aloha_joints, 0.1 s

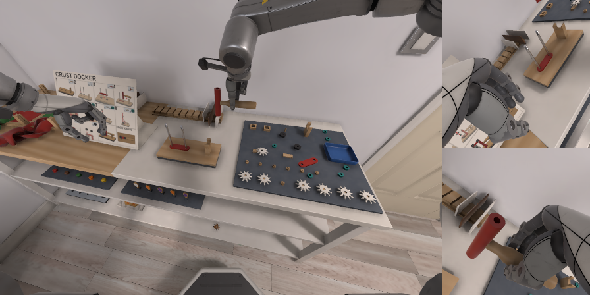R joints 118 44 -102 92 -96 68 -94, 650 -41 232, 0 -1 -100, 98 -21 0, 19, tips 16 33 134, 26 68 135, 8 68 135, -11 47 60. L joints 120 107 -130 107 -55 43 145, 511 407 203, 0 0 -100, -78 62 0, 30, tips 15 -28 135, 26 -74 136, 7 -74 135, -11 -44 71. Torso joints 631. Base. Head 0 46. Camera 136 2 531, 70 0 -72, 0 -100 0
[2.093, 1.865, -2.261, 1.874, -0.957, 0.753, 2.524, 0.29, 0.015, -0.028, 0.135, 0.026, -0.074, 0.136, 0.007, -0.074, 0.135, -0.011, -0.044, 0.071, 2.054, 0.770, -1.782, 1.604, -1.677, 1.192, -1.644, 0.18, 0.016, 0.033, 0.134, 0.026, 0.068, 0.135, 0.008, 0.068, 0.135, -0.011, 0.047, 0.060, 0.631, 0.000, 0.000, 0.000, 0.002, 0.797]

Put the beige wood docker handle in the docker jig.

[2.097, 1.867, -2.258, 1.873, -0.957, 0.759, 2.526, 0.29, 0.015, -0.028, 0.135, 0.026, -0.074, 0.136, 0.007, -0.074, 0.135, -0.011, -0.044, 0.071, 2.089, 0.664, -1.776, 1.564, -1.644, 1.214, -1.586, 0.04, 0.016, 0.056, 0.126, 0.024, 0.057, 0.131, 0.006, 0.056, 0.130, -0.011, 0.047, 0.060, 0.629, 0.000, 0.000, 0.000, 0.003, 0.797]
